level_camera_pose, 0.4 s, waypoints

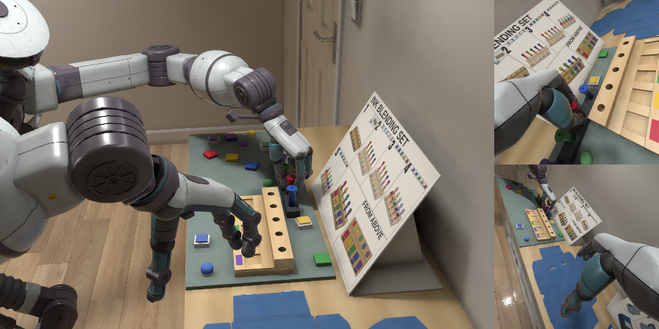R -76 472 596, 0 100 0, 74 0 68, 119, tips 21 -14 152, 30 130 154, 6 130 155. L 90 705 1199, 2 100 -1, -80 2 60, 2, tips 21 -41 153, 24 -72 154, 9 -53 89. Base. Camera 763, -1 48 88, 100 3 0
R481618399500600500574500568119t500500500i500500500m500500500 L522676550502600499420502560002t500500500i500500500m500500500 B500500500

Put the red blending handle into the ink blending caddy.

L522668549502600499422502563000t501489497i502509497m500500495
